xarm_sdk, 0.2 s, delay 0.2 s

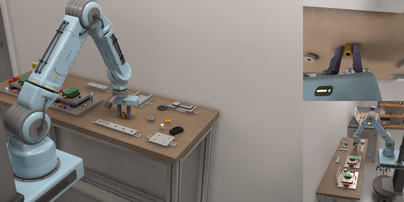R 507 -50 21, 0 0 -100, -26 97 0, 28. Base. Camera -611 -850 743, 78 45 -43, 50 -87 0
arm.set_servo_cartesian([507.3, -49.6, 20.9, 179.9, -0.2, -165.2])
arm.set_gripper_position(336)
base.move(0.0, 0.0, 0.0)

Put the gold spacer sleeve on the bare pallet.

arm.set_servo_cartesian([507.3, -50.5, 21.0, 179.9, -0.2, -165.2])
arm.set_gripper_position(19)
